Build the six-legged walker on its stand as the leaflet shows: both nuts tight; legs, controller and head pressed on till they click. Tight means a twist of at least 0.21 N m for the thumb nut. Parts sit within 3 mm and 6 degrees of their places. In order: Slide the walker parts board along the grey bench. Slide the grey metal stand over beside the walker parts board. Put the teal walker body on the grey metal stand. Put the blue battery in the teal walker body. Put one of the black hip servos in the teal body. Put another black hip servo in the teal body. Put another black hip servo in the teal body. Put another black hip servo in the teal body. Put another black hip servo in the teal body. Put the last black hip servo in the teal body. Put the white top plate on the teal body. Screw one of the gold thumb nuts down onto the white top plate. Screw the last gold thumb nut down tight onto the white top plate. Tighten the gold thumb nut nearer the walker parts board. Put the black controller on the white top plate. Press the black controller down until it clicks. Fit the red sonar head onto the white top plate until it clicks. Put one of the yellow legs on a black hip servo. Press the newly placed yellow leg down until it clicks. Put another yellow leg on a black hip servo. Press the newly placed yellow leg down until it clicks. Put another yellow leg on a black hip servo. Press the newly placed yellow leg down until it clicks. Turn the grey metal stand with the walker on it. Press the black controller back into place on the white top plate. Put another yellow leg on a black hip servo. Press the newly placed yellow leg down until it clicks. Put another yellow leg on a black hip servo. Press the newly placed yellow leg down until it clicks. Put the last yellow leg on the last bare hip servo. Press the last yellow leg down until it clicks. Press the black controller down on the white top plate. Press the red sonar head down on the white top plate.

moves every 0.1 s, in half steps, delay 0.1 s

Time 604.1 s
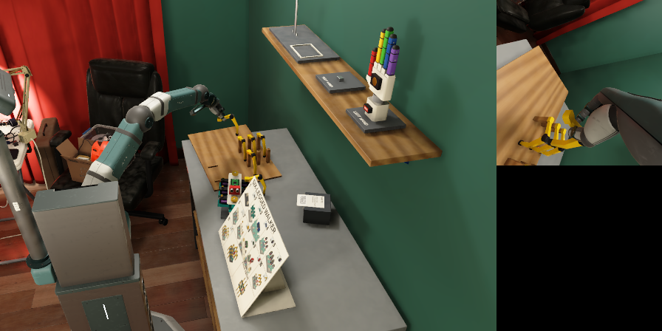C535 R476750696554584503494500600000t515537624i516557625m507545563e407693591

B429500505
B432499506
R500500500 B434499506
B437500504
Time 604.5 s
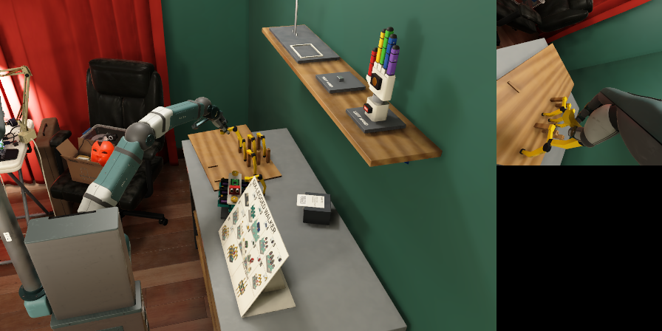C535 R481750668553584504492500600000t515537624i516557625m507545563e413693562

B440500503
B444500504
B449500505
B454500504
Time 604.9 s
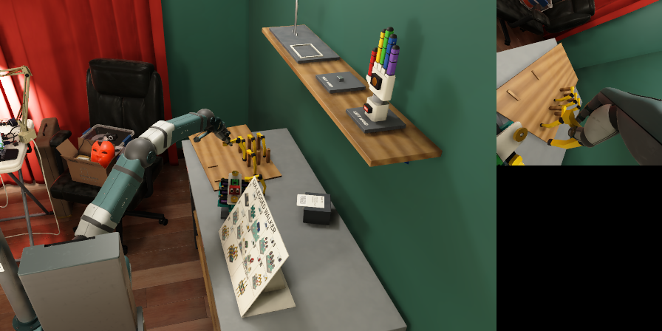C535 R485750643553584505491500600000t515537624i516557625m507545563e418693537

B458500504
B464500503
B470500503
B476500502
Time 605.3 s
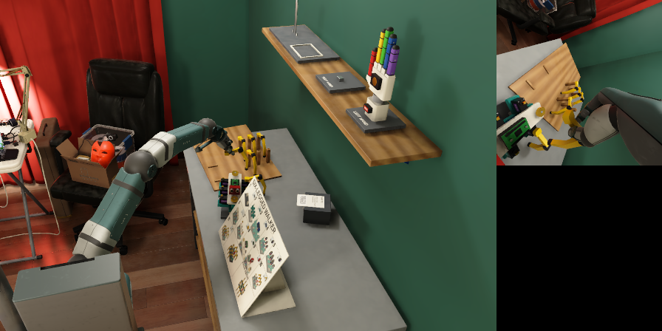C535 R488750627553584505490500600000t515537624i516557625m507545563e422693519

B481500501
B487500501
hold
hold
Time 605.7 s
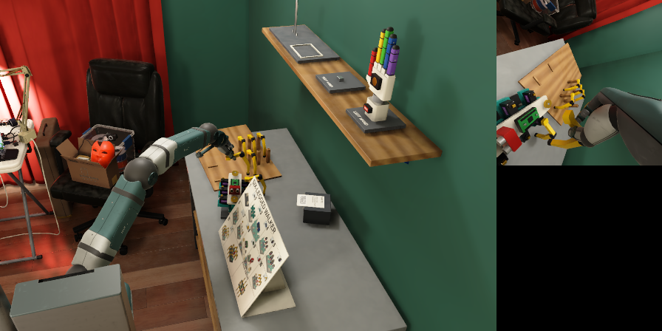C535 R489750619553584506490500599000t515537624i516557625m507545563e424693511

hold
hold
hold
hold
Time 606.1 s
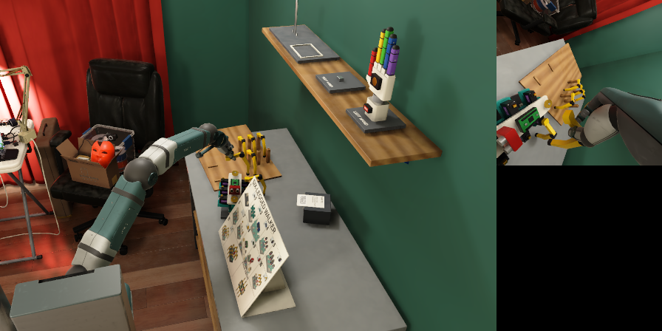C535 R489750619553584506490500599000t515537624i516557625m507545563e424693511

R514514499500502500500
R532530498501504498500
R548548498503506499500
R559560497503508499500
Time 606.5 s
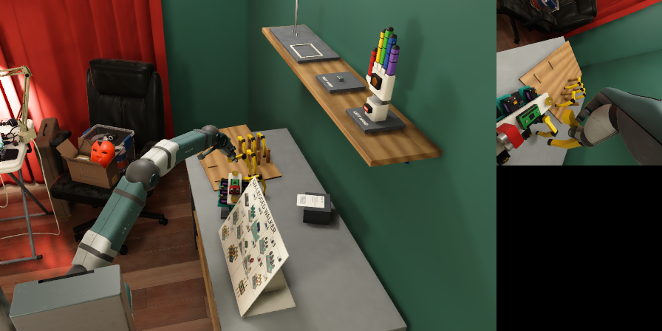C535 R492753619554584505491500600000t515537624i516557625m507545563e426695512

R567570497504508498500
R562580497504508498500
R540584498
R517580498
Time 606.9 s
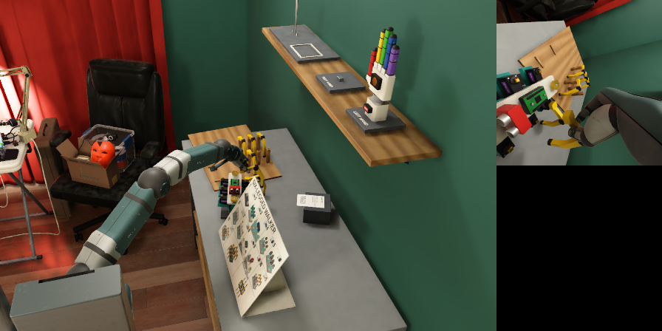C535 R505768618555584503497498600000t515537624i516557625m507545563e432706515

R505562499
R501542498
R500524500
hold
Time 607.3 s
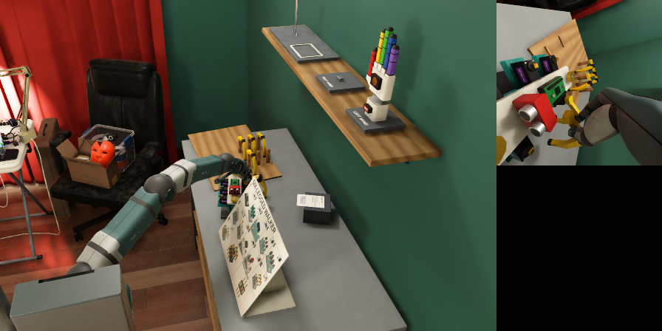C535 R507782618555583503498498600000t515537624i516557625m507545563e435713517

hold
hold
hold
R501506498501502503500
R504512498499504506500
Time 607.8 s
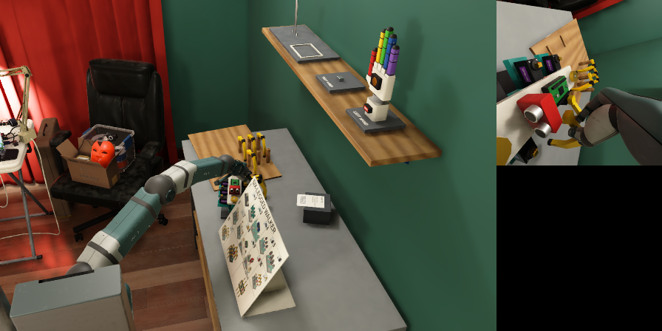C535 R507783618555584503498497600000t515537624i516557625m507545563e435714517

R505516499499504506500
R503516499500504504500
R503510499
R503504499
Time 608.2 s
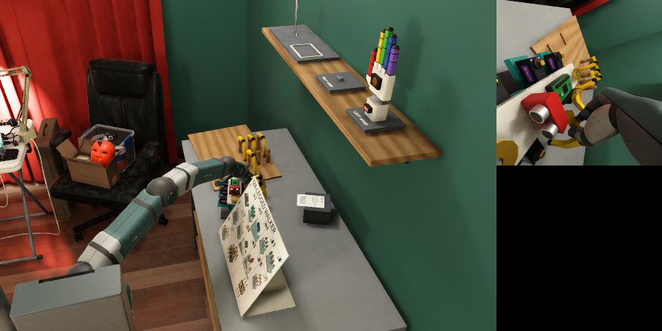C535 R508786618552586501501498600000t515537624i516557625m507545563e436716518

R502502501
R499500502
R497500501
R496500500
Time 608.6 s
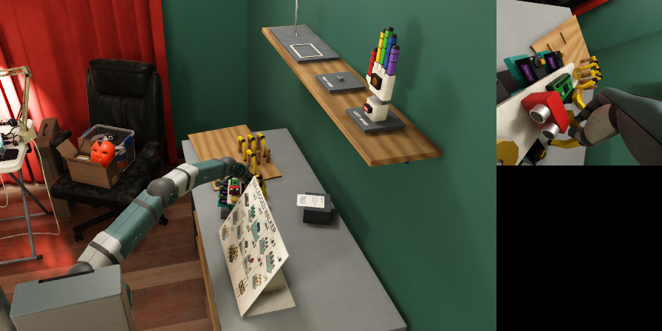C535 R508786618552586501501498600000t515537624i516557625m507545563e436717518

hold
R499500497
hold
R504500498
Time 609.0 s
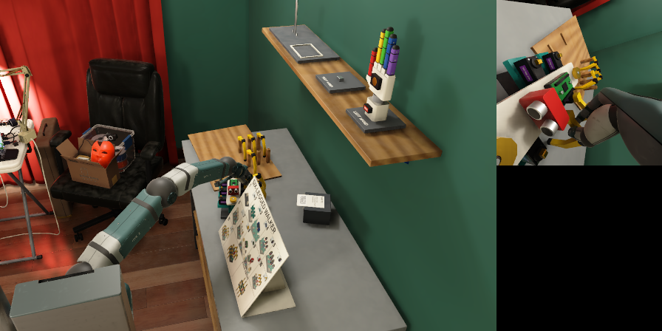C535 R508787618552586501501498600000t516537624i516557625m507545563e436717518

R503502499
Rt503527488i506471485
R502502501
hold
